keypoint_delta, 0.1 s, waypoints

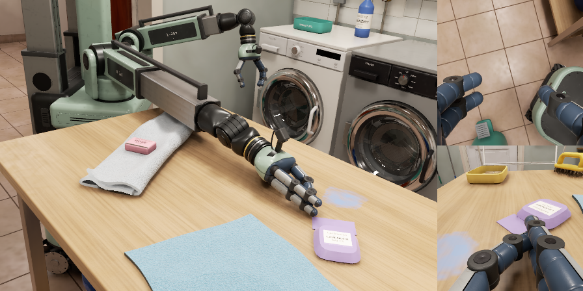R 206 425 709, 63 21 -75, -76 -3 -65, 0, tips 0 20 139, 12 25 158, -12 25 158. L 151 478 1628, 14 94 -32, -92 0 -39, 60, tips 0 39 145, 12 -38 147, -12 -37 147. Camera 452, 2 42 91, 100 -5 0

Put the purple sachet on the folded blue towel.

R499501500503499501503499500t500513487i500497500m500497500 L500500500496500499504500502t500500500i500500500m500500500
